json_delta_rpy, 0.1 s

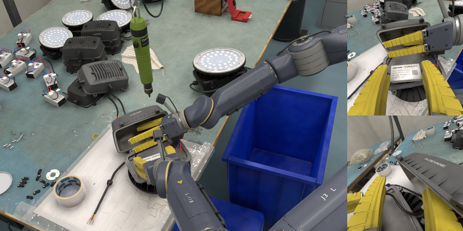R 739 357 84, 69 63 -37, 47 -77 -44, 88. L 633 393 95, 71 -42 -57, -51 -86 0, 77. Camera 80 889 964, 49 -53 -69, -78 -62 -8

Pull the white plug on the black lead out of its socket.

{"right": {"position": {"x": 1.1, "y": -0.3, "z": -0.3}}, "left": {"grip": 0.49}}
